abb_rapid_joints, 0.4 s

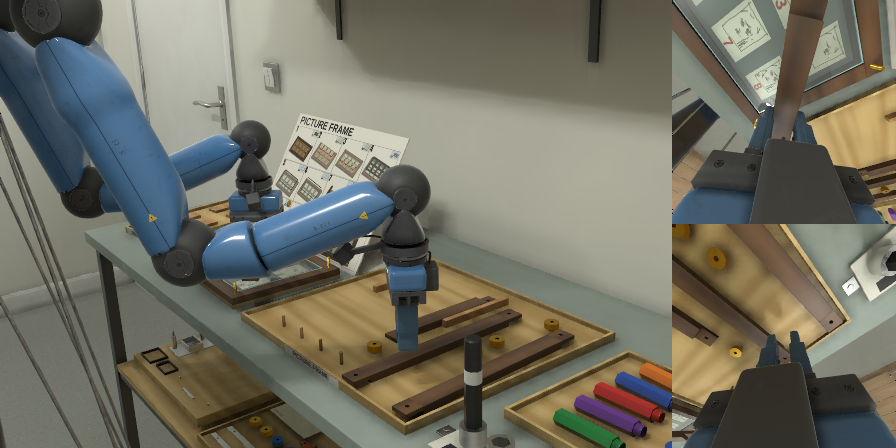R joints 34 15 95 0 -110 -2, 444 -464 935, 0 0 -100, -54 -84 0, 19. L joints -31 13 98 1 -111 81, 447 -8 936, 0 -1 -100, 76 -65 0, 30. Torso joints 761. Base. Camera -209 -1311 1470, 51 80 -31, 83 -55 -5
T_ROB_R: MoveAbsJ [34.2,15.0,95.1,-0.1,-110.2,-1.7], vmax, fine, tool0;
T_ROB_R: g_MoveTo 19.1;
T_ROB_L: MoveAbsJ [-31.0,13.2,97.8,0.6,-110.7,81.1], vmax, fine, tool0;
T_ROB_L: g_MoveTo 30.2;
Set_torso [761.5];
Set_base [0.0,0.0,0.0];

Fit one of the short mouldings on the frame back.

T_ROB_R: MoveAbsJ [25.9,18.2,90.3,-0.2,-108.7,-4.9], vmax, fine, tool0;
T_ROB_R: g_MoveTo 45.7;
T_ROB_L: MoveAbsJ [-21.0,9.0,103.6,0.2,-112.7,58.1], vmax, fine, tool0;
T_ROB_L: g_MoveTo 0.2;
Set_base [0.0,0.1,0.0];
